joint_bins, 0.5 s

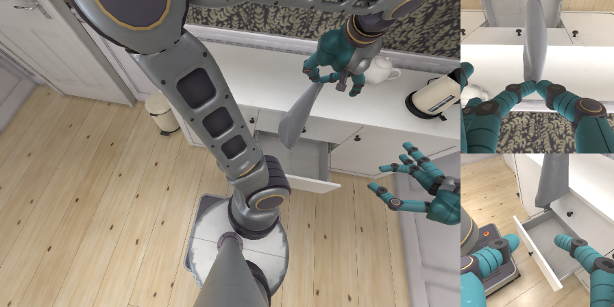R joints -23 67 8 65 26 86 -32, 506 347 1035, -72 44 -53, 53 85 -1, 65, tips 0 -48 232, 37 163 207, 0 45 235, -37 163 207. L joints 20 -34 -15 128 -44 66 -23, 186 620 1216, 1 33 -94, -100 0 -1, 0, tips 0 13 232, 37 -124 232, 0 -14 236, -37 -124 232. Torso joints 62. Camera -37 60 1739, -7 36 -93, 98 19 0

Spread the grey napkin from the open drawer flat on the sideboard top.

132 158 149 140 161 117 113 82 128 128 128 128 128 128 128 128 128 128 128 128 132 112 153 107 122 158 121 0 128 128 128 128 128 128 128 128 128 128 128 128 127
